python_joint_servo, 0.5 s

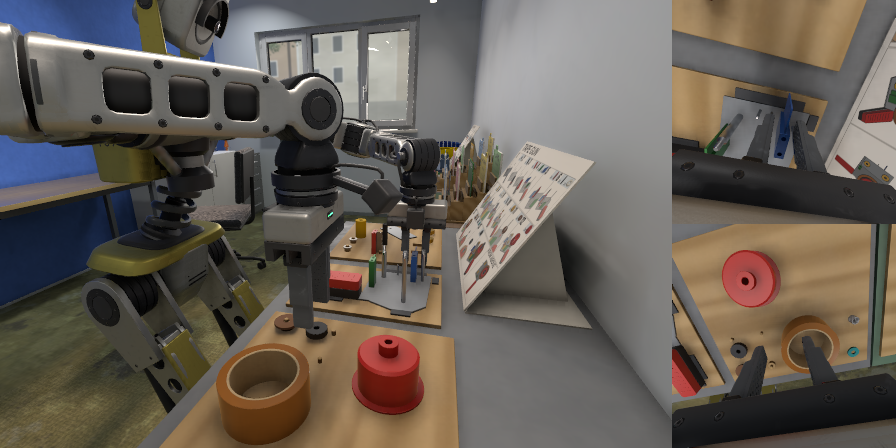R joints 95 61 -99 111 -89 85 -131, 410 -268 123, 0 0 -100, 1 -100 0, 44. L joints 74 21 -83 79 -105 88 -32, 497 78 45, 0 0 -100, 100 1 0, 25. Torso joints 380. Base. Camera 542 -583 323, -29 91 -30, 95 30 -2
right.servo_j([1.661, 1.070, -1.727, 1.946, -1.560, 1.484, -2.280])
right.gripper.move(0.044)
left.servo_j([1.286, 0.362, -1.446, 1.374, -1.838, 1.542, -0.561])
left.gripper.move(0.025)
torso.move(0.380)
base.move(0.000, 0.000, 0.000)

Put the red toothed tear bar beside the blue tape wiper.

left.servo_j([1.302, 0.366, -1.438, 1.385, -1.826, 1.560, -0.556])
left.gripper.move(0.019)
